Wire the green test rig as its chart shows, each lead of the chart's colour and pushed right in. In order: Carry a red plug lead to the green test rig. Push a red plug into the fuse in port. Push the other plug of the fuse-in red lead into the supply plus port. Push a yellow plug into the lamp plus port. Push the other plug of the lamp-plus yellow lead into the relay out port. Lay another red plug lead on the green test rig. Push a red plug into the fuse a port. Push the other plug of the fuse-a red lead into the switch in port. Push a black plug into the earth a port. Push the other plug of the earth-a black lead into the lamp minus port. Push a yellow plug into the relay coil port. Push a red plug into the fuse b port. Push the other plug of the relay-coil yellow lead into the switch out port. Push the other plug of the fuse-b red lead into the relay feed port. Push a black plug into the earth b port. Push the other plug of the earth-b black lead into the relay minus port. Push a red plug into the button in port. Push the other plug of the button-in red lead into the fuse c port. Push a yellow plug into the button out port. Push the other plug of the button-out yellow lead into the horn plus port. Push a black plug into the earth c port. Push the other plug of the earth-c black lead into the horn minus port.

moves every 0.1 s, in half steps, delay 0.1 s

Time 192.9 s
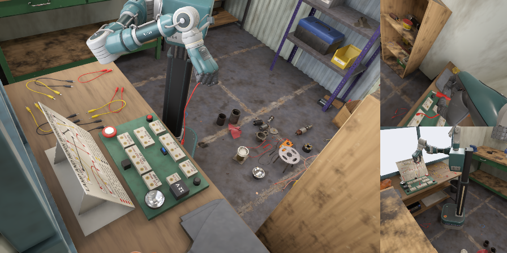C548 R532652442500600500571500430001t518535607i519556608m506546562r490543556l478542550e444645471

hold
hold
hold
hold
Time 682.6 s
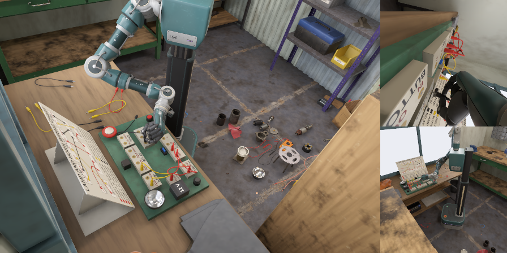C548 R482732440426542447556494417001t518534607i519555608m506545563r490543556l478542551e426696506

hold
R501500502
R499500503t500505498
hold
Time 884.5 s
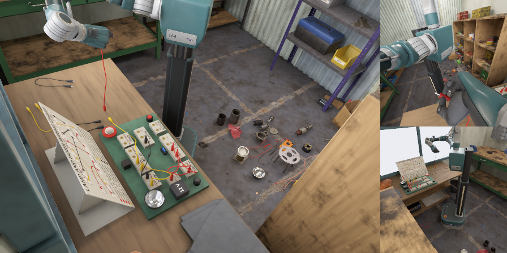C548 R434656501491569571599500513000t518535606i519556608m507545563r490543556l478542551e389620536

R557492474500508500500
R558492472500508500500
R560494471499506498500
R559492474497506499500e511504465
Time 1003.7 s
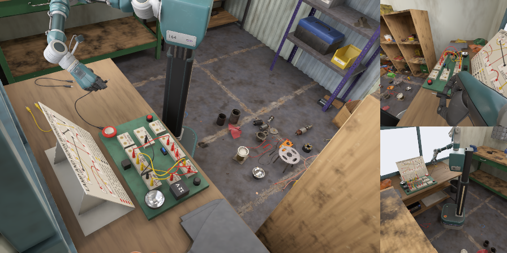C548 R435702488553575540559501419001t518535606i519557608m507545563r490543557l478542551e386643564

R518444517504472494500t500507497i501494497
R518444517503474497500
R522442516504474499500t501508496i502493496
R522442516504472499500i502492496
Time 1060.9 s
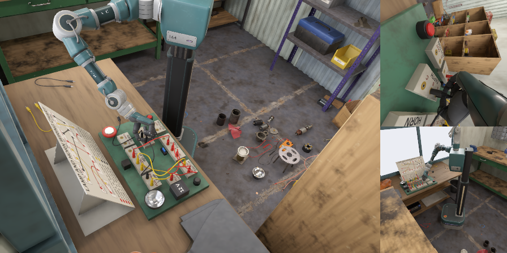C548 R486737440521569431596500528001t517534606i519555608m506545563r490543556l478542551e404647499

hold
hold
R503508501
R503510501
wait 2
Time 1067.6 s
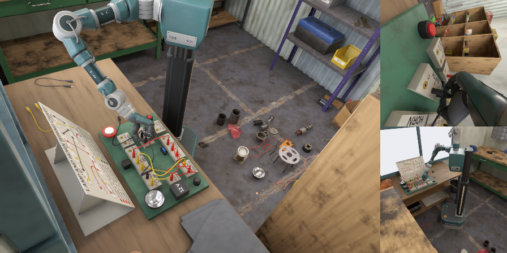C548 R485738439520570431596500528000t517535606i519555609m506545563r490543556l478542551e404647500

hold
R503490501
hold
hold
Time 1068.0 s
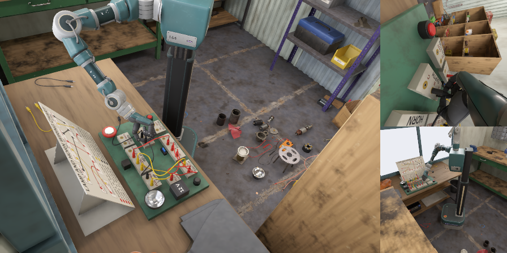C548 R485737439520570431596500528000t518535606i519555609m506545563r490543556l478542551e404647500

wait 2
R503494503t501514492i503484489m500499501r499500501
R505496502t500507497i501494494m500499505r500498503l501499503
Rt500498501i499505497m500500507r500499505l501497505
Rt500496500i499508498m500499509r500499505l500498504
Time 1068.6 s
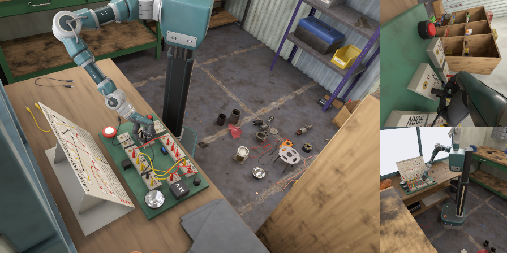C548 R485737439520569431596500528000t518535606i519555609m506544564r490542557l478541552e404647500

Rt500495500i499508499m500499508
Rt500496500m500499506r500500502l500500502
Rt500499500i500502500m500501505r500500502
Rm499501504r500500502
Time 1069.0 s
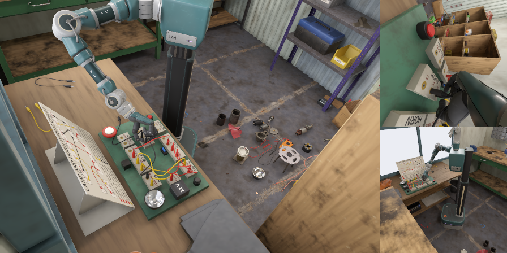C548 R485737440521569431596500528009t518529606i518564607m507543573r490541562l478539556e404647500

Ri500499500r500500502l500500502
R503498501m499501503r500500502
R503488503m500502503
R503476503r500499501
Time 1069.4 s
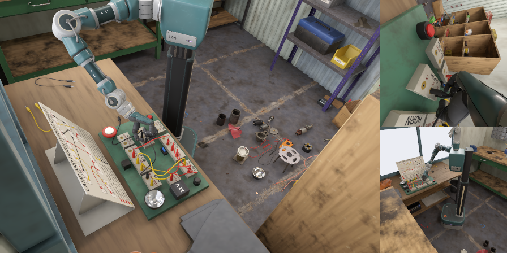C548 R485736440521569431596500528009t518530606i518564607m506543575r490541565l478539559e404647500

R503468503r500499501
R502468506502500499500m500500499
R500470506504500501500
R502470506505500502500m500499498
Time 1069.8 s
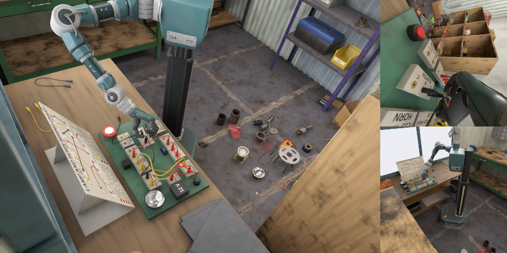C548 R486730440521570431596499529009t518530606i518564607m506544576r490540566l478539559e403642500

R501468504505500502500
R501468504505500502500
R503468503505500502500
R503470503505500502500
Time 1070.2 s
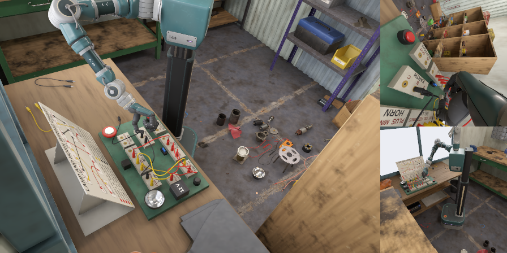C548 R485724441520573434596500528008t518530606i518564607m506543575r490540566l478539559e404633499

R503480503504500501500
hold
hold
hold
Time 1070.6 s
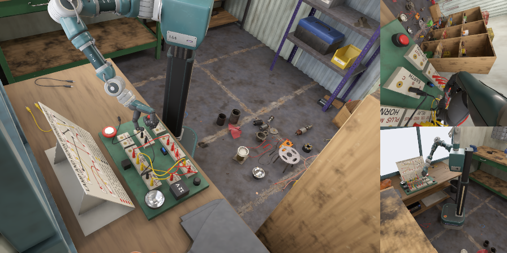C548 R485721441519574436596500528008t518530606i518564607m506543575r490540566l478539559e406627498

hold
R497492510503500503500
R492486520508498504500e507462502
R487478530512498504500e500462513
R484478535516498503500e489474525
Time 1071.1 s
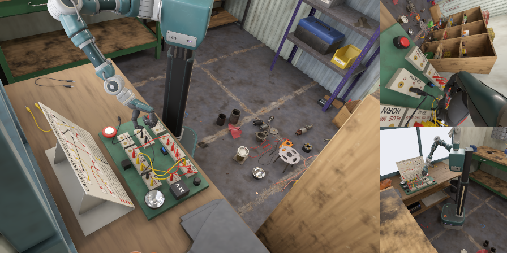C548 R484720443519576438596500529008t518530606i518564607m506543575r490540566l478539559e407623498

R481478536516498505500e481482532
R477478539519498506500e479484532
R474478543524498509500e480484534
R469484544529496509500e482488534
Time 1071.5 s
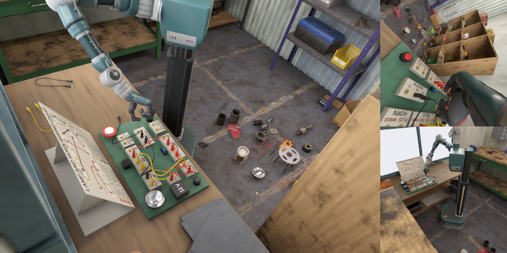C548 R480715451517583447595500530008t518530606i518564607m506543575r490540566l478539559e403619504

R458494544529496511500e482494534
R448502545532496512500e482500529
R444514547534494514500e482510523
R443522545534494514500e486516515
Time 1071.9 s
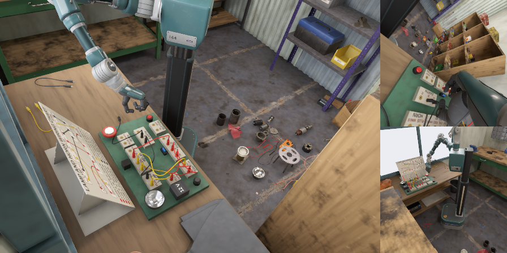C548 R469715462512594468594500533008t518530606i518564607m506543575r490540566l478539559e399617512

R445532544532494512500e489522506
R449538543532494512500e491532499
R455544536532492512500e495542491
R462552532530494513500e497552486
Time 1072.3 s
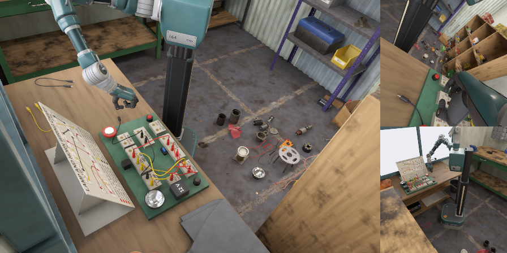C548 R459720470505599488593500537008t518530606i518564607m506543575r490540566l478539559e397621513

R470558531523494511500e496558489
R480564528515494507500e494562494
R489568518510494505500e499568490
R498562507508498504500e501564489
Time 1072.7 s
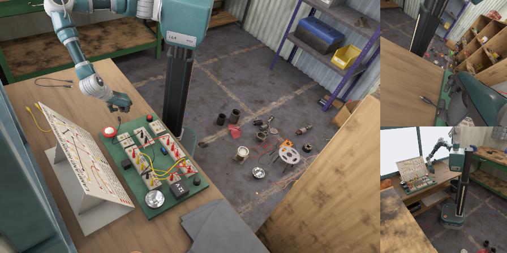C548 R451734477498600506591499542008t518530606i518564607m506543575r490540566l478539559e396636511

R501548502
R501530502e500528500
R501514502
hold
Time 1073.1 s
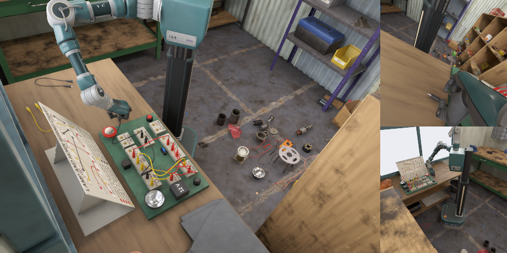C548 R451743478497600509591499543008t518530606i518564607m506543575r490540566l478539559e397642509

R503498501
hold
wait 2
R501502502
R501506502e496514508
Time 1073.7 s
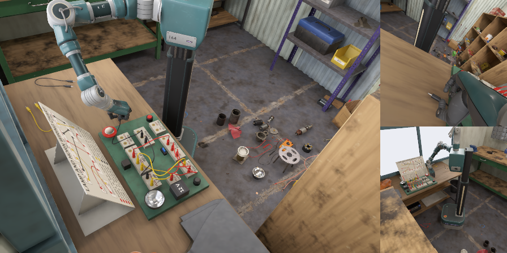C548 R451743478497600508591499542008t518530606i518564607m506543575r490540566l478539559e397643510

R501508502498502501500
R501510502e495516510
R503510501
R503510501500502500500e498520507
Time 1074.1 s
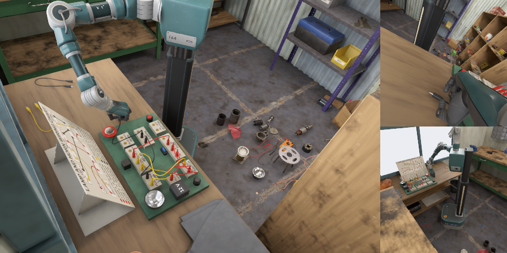C548 R451745478497600507591500542008t518530606i518564607m506543575r490540566l478539559e396645511

R503508503
R502510506e497518510
R501510504
R503510501501502502500
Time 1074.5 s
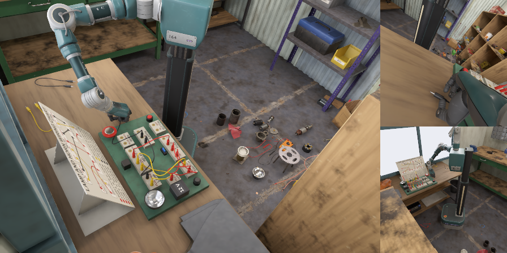C548 R451748478497600508591500541008t518530606i518564607m506543575r490540566l478539559e396648512

R502510499
R502510499
R502508499
R502508499
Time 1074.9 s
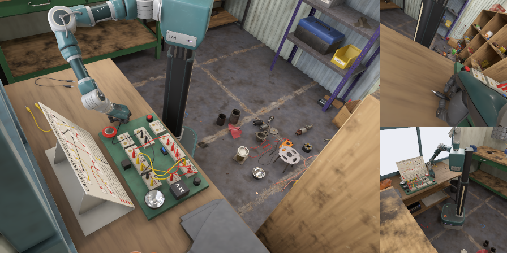C548 R451750478496600508592500540008t518530606i518564607m506543575r490540566l478539559e396650512

R503506501
hold
hold
Rt500504500i501496500
Rt500505500
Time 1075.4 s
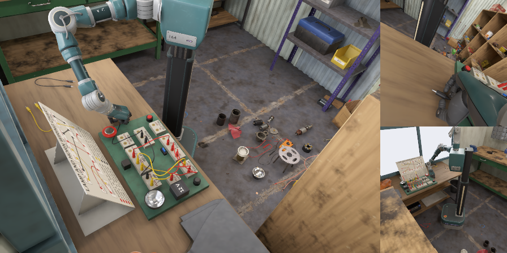C548 R451751478496600508592500540008t518530606i518564607m506543575r490540566l478539559e396650511

Ri500495500
Ri500495500
Ri500498500
Rt500500499i500498499m500500499r500500499
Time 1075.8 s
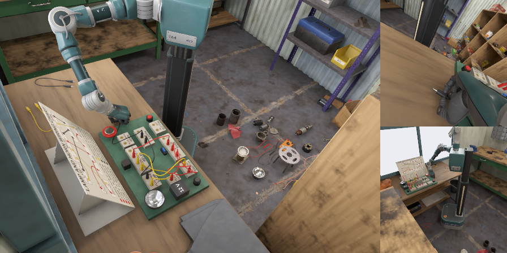C548 R451751478496600508592500540002t518534607i518559608m506543575r490540566l478539559e396650511

Rt501504497i501495497m500500497r500500497l501500498
Rt501507495i502492495m500500497
Rt501507496m500500497r500500497l501501497
Rt500508497i501492497m500500497r500500497
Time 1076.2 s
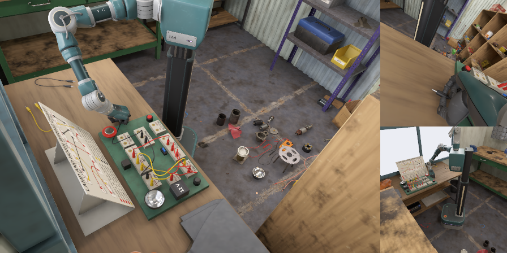C548 R451751478496600508592500540000t518535605i519557607m506543571r490540563l479539557e396650511

Ri501492497m500500497r500500497l500500498
Rt501508497m500500497r500500497l500500498
Rm500500497r500500497l500500498
hold
